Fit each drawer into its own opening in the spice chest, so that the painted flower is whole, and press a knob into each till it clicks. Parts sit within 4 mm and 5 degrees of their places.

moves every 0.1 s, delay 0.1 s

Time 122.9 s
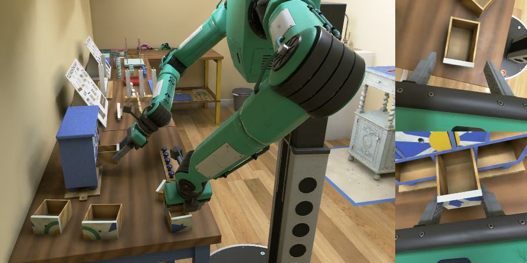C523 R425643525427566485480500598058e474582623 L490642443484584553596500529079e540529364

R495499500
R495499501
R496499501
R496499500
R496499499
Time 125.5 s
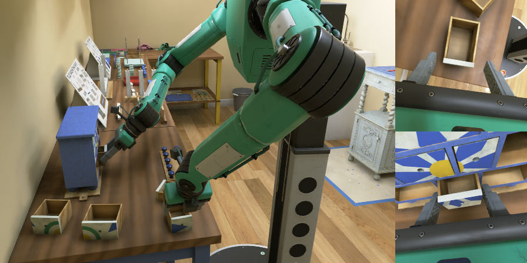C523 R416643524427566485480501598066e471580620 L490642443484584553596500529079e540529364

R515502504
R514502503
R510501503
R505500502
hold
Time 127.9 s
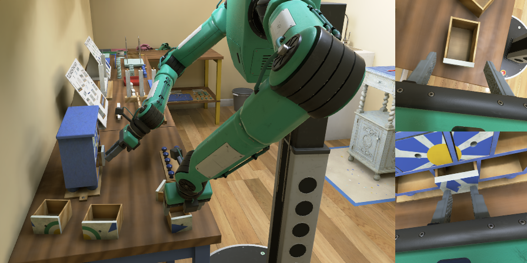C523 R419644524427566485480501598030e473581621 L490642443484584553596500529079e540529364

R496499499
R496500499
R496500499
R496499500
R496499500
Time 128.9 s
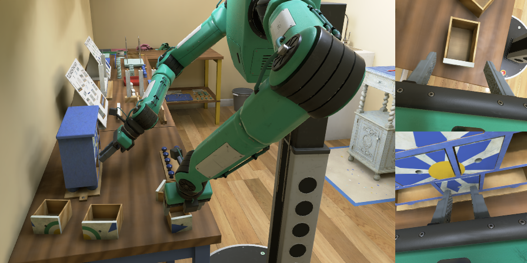C523 R414644523427567485480501598030e471580619 L490642443484584553596500529079e540529364

hold
hold
hold
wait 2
R503499502
R506499503
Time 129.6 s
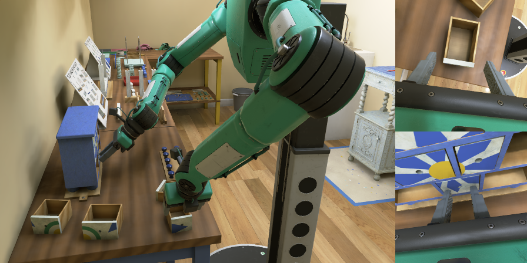C523 R414644523427566485480501598030e471580619 L490642443484584553596500529079e540529364

R510500503
R513499504
R516499504500501500500
R518499504500503499505
R519498503499505499500
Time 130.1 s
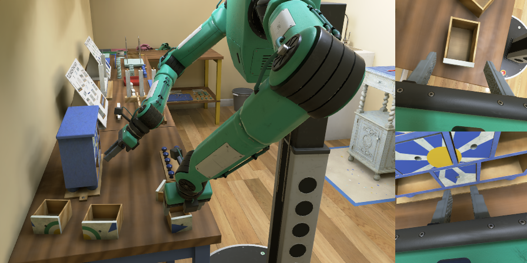C523 R419644524427566485481501598030e473582621 L490642443484584553596500529079e540529364

R518497503499507498500
R516498502498509497500
R514497500498512496500
R512498499498514496500
R510497499498515495504
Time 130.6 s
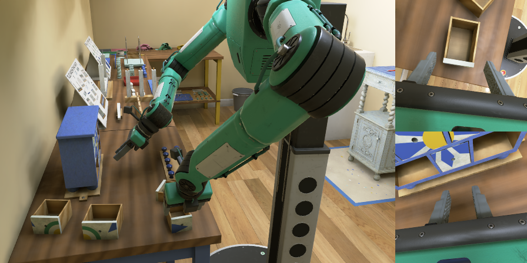C523 R428643525429570494496504600035e476586619 L490642443484584553596500529079e540529364

R510497499497516495500
R510497499497517495503
R509497498497517495500
R510496498497516495500
R510496498498516495500
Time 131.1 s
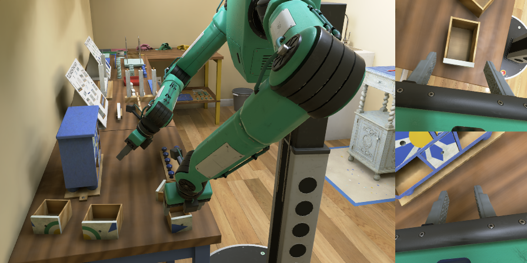C523 R433642524436576511526508596042e479592610 L490642443484584553596500529079e540529364

R510496497498516495505
R510496497497516495500
R510496498497517495503
R511497498497517494500
R511497497497516495503
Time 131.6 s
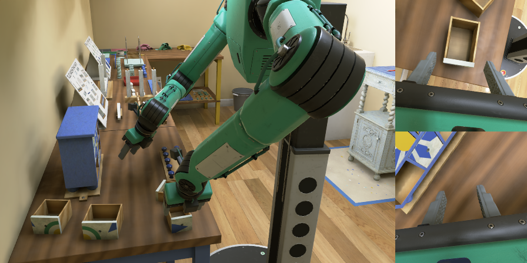C523 R438640522450583524555509583050e483597600 L490642443484584553596500529079e540529364

R510496497498516495500
R511496496498516495500
R511496496497516495500
R511496496497516495505e504503484
R511496496497516495500e490493489
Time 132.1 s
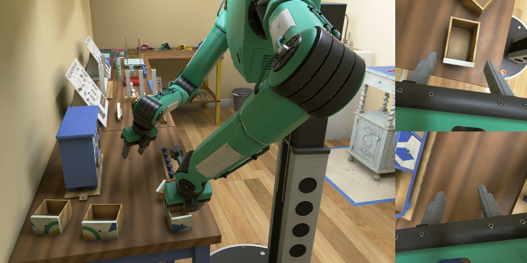C523 R443639519467589533578506562053e487601590 L490642443484584553596500529079e540529364

R510496496497516496503e472479496
R509496496498517496500e469477497
R509497496498517497500e477482495
R509498494498517498500e484487493
R509498494498517498505e489489491
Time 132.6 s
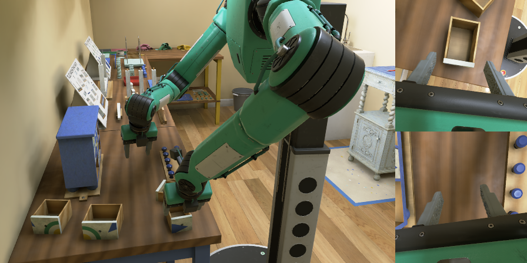C523 R448638517484592536593502537061e477593587 L490642443484584553596500529079e540529364

R509499494499517499500e492491490
R508500493499517500500e494493490
R507499493499517500500e495495490
R507499494499517500505e497497491
R508499494499517500500e498498492
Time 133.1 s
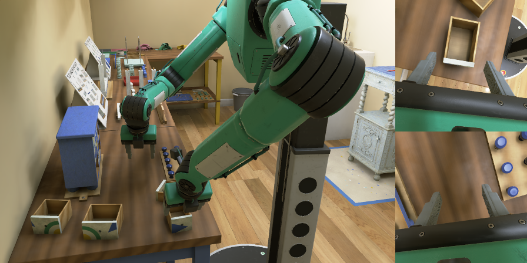C523 R452637512498593537600501503066e473589583 L490642443484584553596500529079e540529364

R509499494499517500500e499499492
R508499494499518500500e501500492
R508499493499518500505e502501492
R508499493500517500500e502501493
R508499494500517500500e500499494
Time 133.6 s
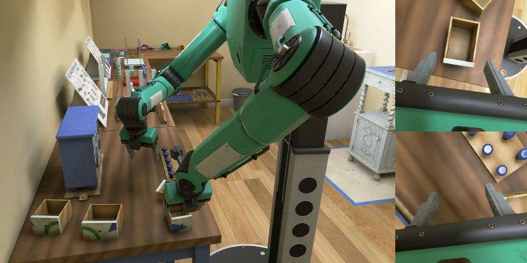C523 R456637508510593534595501470076e473589580 L490642443484584553596500529079e540529364

R508499493499517500500e497497496
R508499493499517500505e496496497
R508499493499517500500e496495498
R508499492499517501500e495495498
R507499493500517501500e495495498
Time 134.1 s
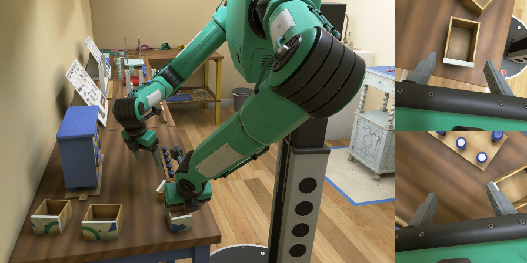C523 R460637504520594529581501441081e472588578 L490642443484584553596500529079e540529364

R507499493500517500505e495495499
R507499492499517500500e495495500
R507499492499517500500e495495501
R507499492499517500500e495494501
R508500492499518500504e496496501
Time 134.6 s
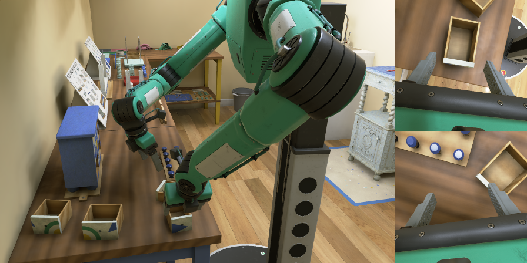C523 R463637499528594521557501418086e469585578 L490642443484584553596500529079e540529364

R508501492499518500500e501501501
R507501493499517500500
R507501493499517500500
R507502494500517500500
R506503494500517500500
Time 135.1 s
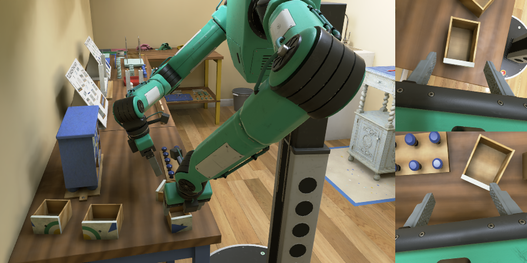C523 R467638494533594509527500404090e471587580 L490642443484584553596500529079e540529364

R506503493500517500504
R506503493500517500500
R507503493499517501497
R506502494499516501500
R506502495500514500500
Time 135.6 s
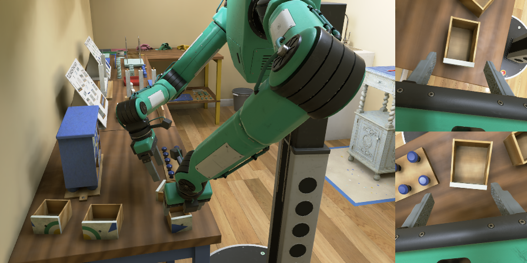C523 R470640490534594499495500400091e476592581 L490642443484584553596500529079e540529364

R504501496500511500500
R504501497500509500500
R503500498500507500500
R502500499499504500500
hold
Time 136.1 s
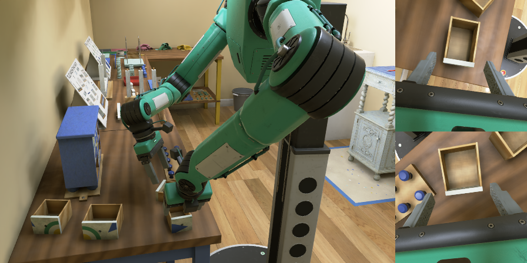C523 R472641487533594492475501403091e480595581 L490642443484584553596500529079e540529364

R501500501500501500500
hold
hold
R501501500
R501504500
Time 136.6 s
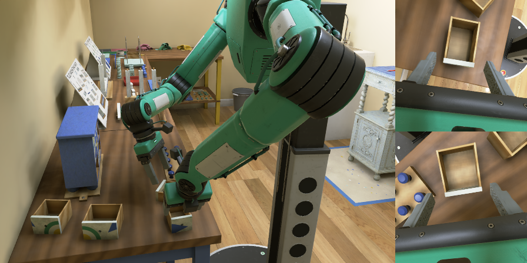C523 R472641487533594491473500404091e480596581 L490642443484584553596500529079e540529364

R501508501
R501510501
R501513500
R501515499
R501515500e501500498
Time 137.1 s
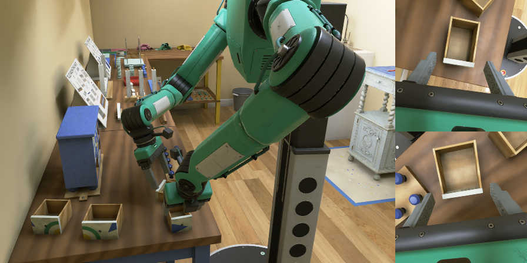C523 R472646487533594491473500404091e482597581 L490642443484584553596500529079e540529364

R502515501
R502512502499499501500
R503509502
R502506501500500500500
R502504500
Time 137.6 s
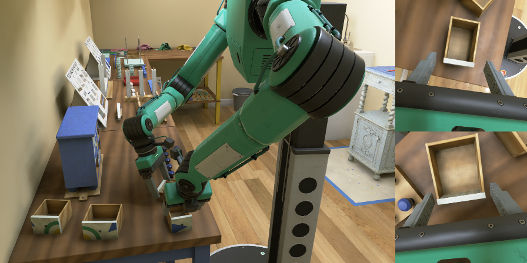C523 R472654487532594491474500403091e483597580 L490642443484584553596500529079e540529364

R501501500
hold
hold
R501499501500500500473
hold
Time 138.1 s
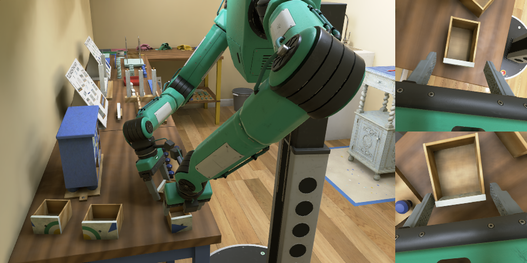C523 R473655486533594491474500403091e483598580 L490642443484584553596500529079e540529364

hold
hold
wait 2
R501496501
R501494501
R500490502
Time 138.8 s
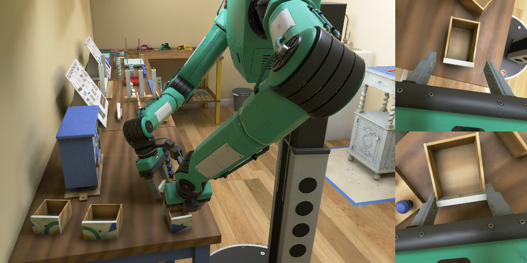C523 R473654486533594491474500403074e483598580 L490642443484584553596500529079e540529364

R500487502
R501483502500499500500
R500481503500497500500
R499480503500495500500
R498480505500493500500
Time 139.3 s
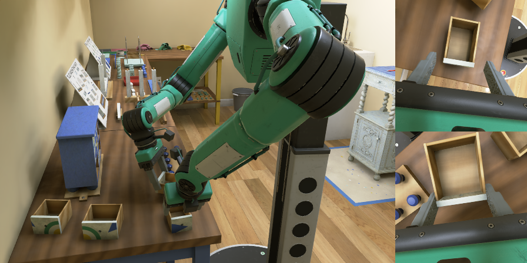C523 R472646487533594492477500403074e481596581 L490642443484584553596500529079e540529364

R498482506499490500500
R497485508500488500500
R496487509500485500500
R496488510500484500500
R495489511500483500500
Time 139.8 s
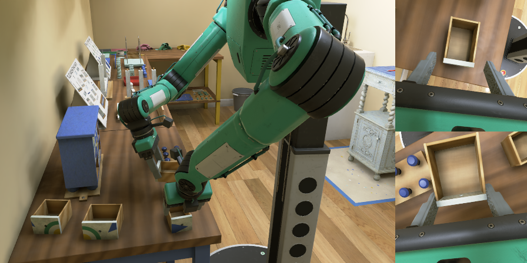C523 R470638491534594499499500400074e476592581 L490642443484584553596500529079e540529364

R495490510500483500500e486487499
R495491511500483500500e485485499
R495491511500483500500e483482500
R495492512500483500500e481479501
R495493513501483500500e483481501
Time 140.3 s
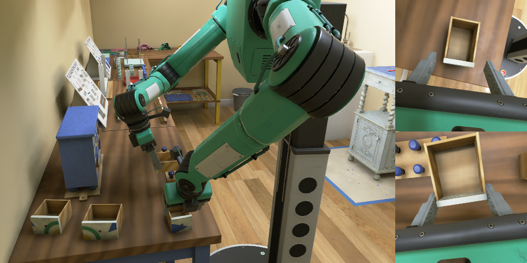C523 R467633496532594510531500405074e469585582 L490642443484584553596500529079e540529364

R495494513500483500500e484481501
R496494513500483500500e484479502
R495494513500483500500e487482502
R495495513500483500500e491487501
R496495513500483500500e492489502
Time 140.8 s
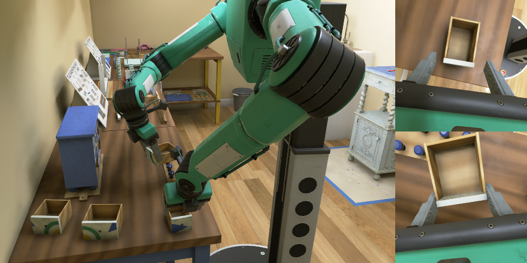C523 R464631502527594520560500420074e460574584 L490642443484584553596500529079e540529364

R495494513500483500500e489483502
R495494513501483500500e486478501
R495494513501483500500e489480501
R495495513500483500500
R495495512500483500500
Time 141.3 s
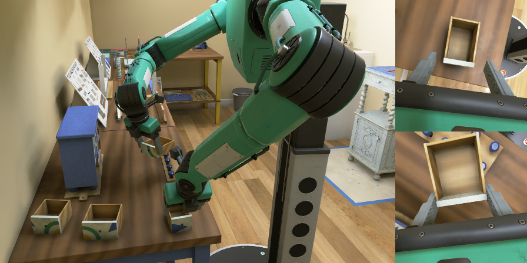C523 R461628509519594528582500443074e455565586 L489642443484584553596500529079e540529364

R495495513500483500500
R495494513500483500500
R495494513500483500500
R495495512500483500500
R495495512500483500500
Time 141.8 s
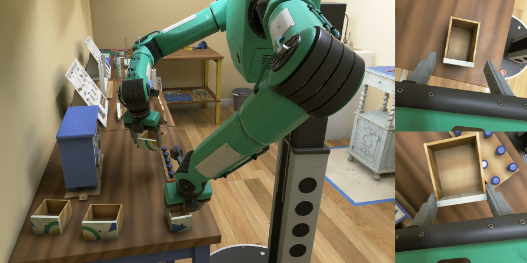C523 R458626515509594533596500473074e452560589 L490642443484584553596500529079e540529364

R494494513500483500500
R494494513500483500500
R495494512500483500500
R496494512501483500500
R495495512501483500500e495486507
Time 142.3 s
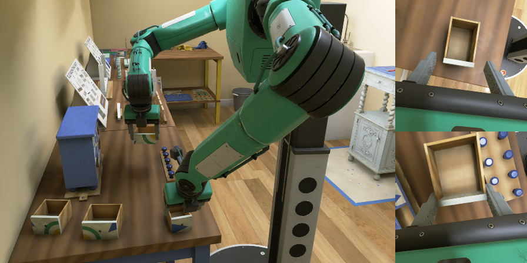C523 R455624521499594533600500502074e450555594 L490642443484584553596500529079e540529364

R495495512500483501500
R494494512500483500500
R494495512500483500500
R494496511500483500500
R494497511500483500500
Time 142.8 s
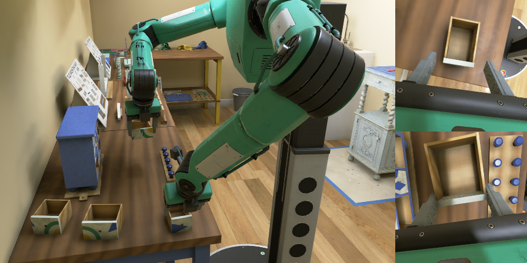C523 R451621528487594532593500537074e448548599 L490642443484584553596500529079e540529364

R493497510500483500500
R494496509500483500500
R493496509500483501500
R493496509500483500500
R493496510500483500500
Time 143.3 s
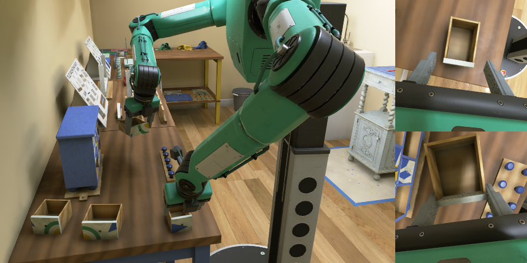C523 R447620532478594526578500563074e447542606 L490642443484584553596500529079e540529364

R494496509500483500500e501493515
R494496509500483500500e502494516
R494496509500483500500
R492496509500483501500
R493497509500483500500
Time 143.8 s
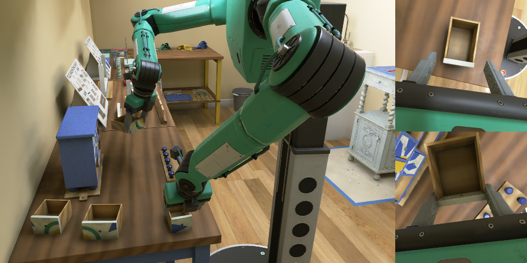C523 R443618537470594517551500586074e448537614 L490642443484584553596500529079e540529364

R493497509500483500500
R493496509499483500500
R494496510499483500500
R494496510500483500500
R494496509500483501500
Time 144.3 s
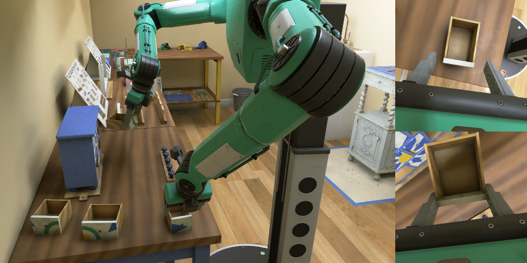C523 R439617541467594507520500598074e450532623 L490642443484584553596500529079e540529364

R494496509500483500500
R494497509500484500500
R493497507500486500500
R493498507500488500500
R493498505500490500500
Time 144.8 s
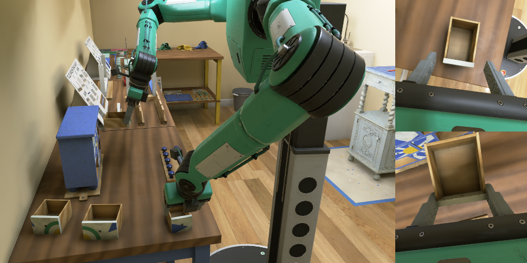C523 R435615545466594497491500600074e453526632 L490642443484584553596500529079e540529364

R493498504500492500500
R494498502500495501500
R496499501499497501500
R497500501
R498500501500500500500
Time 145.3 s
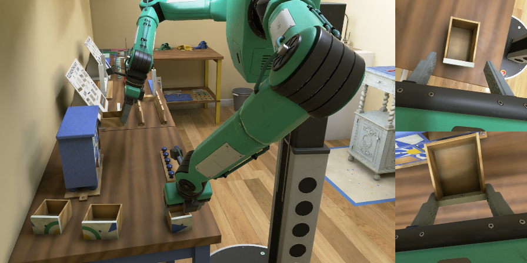C523 R431615546466594493480500598074e454524635 L490642443484584553596500529079e540529364

hold
R500499500
hold
R501499501
hold
R500499500
R498499499500499499500
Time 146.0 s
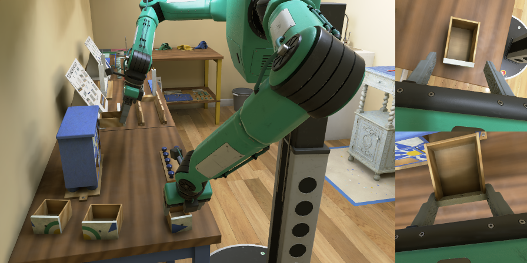C523 R430615546466594493480500598074e454524634 L490642443484584553596500529079e540529364

R497499499
R497499500500500500500
R497499500
R497499500
R496499500
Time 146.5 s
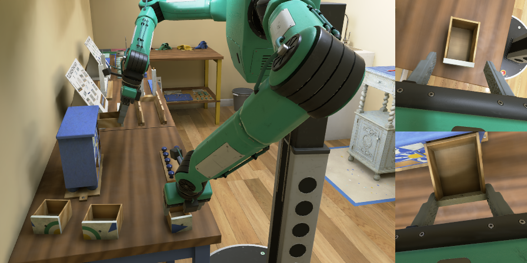C523 R428615545467594493479500598074e454524633 L490642443484584553596500529079e540529364

R496499500
R496499500e498496496
R496499499
R496499499
R496500500
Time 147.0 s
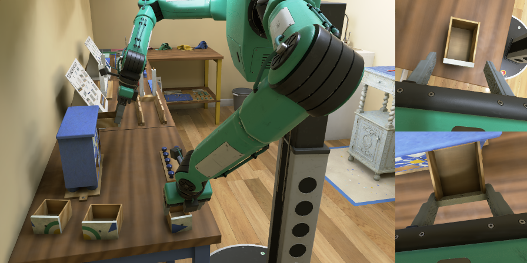C523 R426615544467594493479500598074e453522632 L490642443484584553596500529079e539528364

R496499500
R496499500
R496499499
R496499499
R496499500
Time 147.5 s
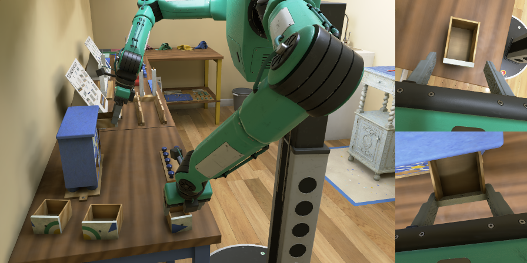C523 R423615544467594493479500598074e452522631 L490642443484584553596500529079e539528364

R496499500
R496499500
R496499500
R495499500
R495499500
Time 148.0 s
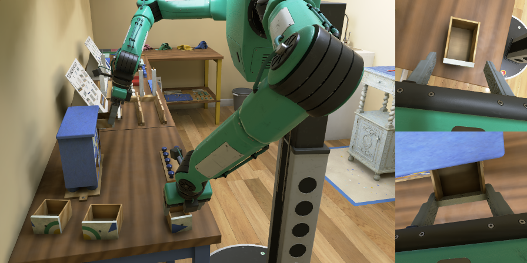C523 R420615543467594493479500598074e452522630 L490642443484584553596500529079e539528364

R496499500
R496499500
R496499500
R496499500
R496499499
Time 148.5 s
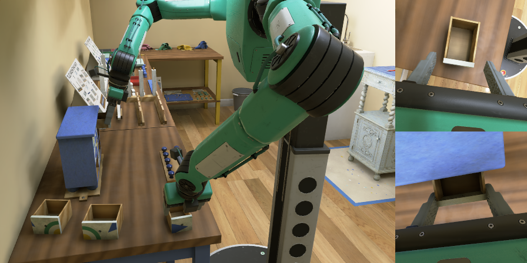C523 R417615543467594493479500598074e451522629 L490642443484584553596500529079e539528364

R496499499
R496499499
R496499499
R496500499
R497500500
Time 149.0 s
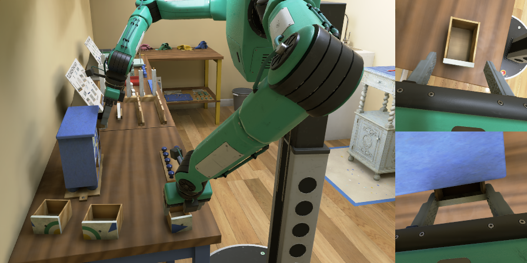C523 R414615542467594493480500598074e451522628 L490642443484584553596500529079e539528364

R498499500
R498499500
hold
hold
hold
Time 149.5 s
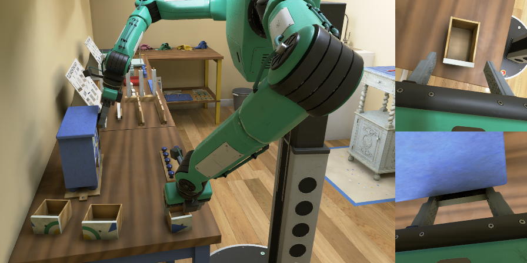C523 R413616542467594493480500598074e451523627 L490642443484584553596500529079e539528364

R501499501500500500514
R501499501500500500508
hold
R501500501
R503500502500499502500
R505501502499499506500
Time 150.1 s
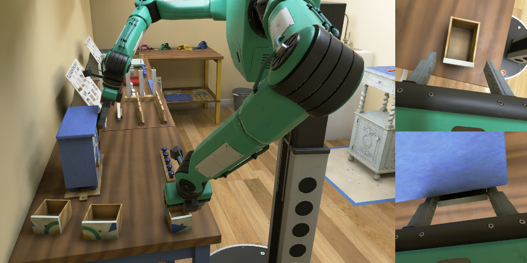C523 R413616541467594493480500598082e450523627 L490642443484584553596500529079e539528364

R508501503498500510500
R512502504497500514500
R513503504496500515500
R511502504497500512500
R507500503498500507500
